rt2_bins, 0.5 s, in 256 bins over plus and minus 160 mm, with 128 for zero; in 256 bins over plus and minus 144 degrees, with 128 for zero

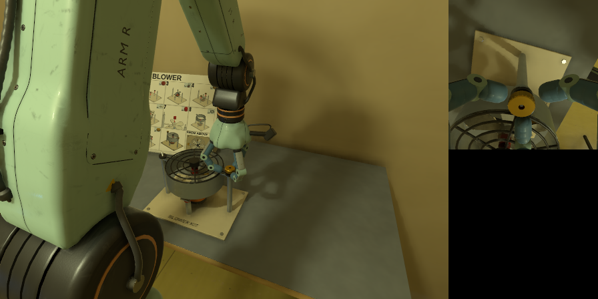R 360 0 141, 0 1 -100, -97 25 0, 34, tips 0 -25 133, 22 12 133, -22 12 133. Base. Camera -113 -190 526, 78 34 -53, 39 -92 0

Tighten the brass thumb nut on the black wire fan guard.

0 128 128 128 128 128 130 212 128 133 128 124 126 128 131 127 128 128 128 128
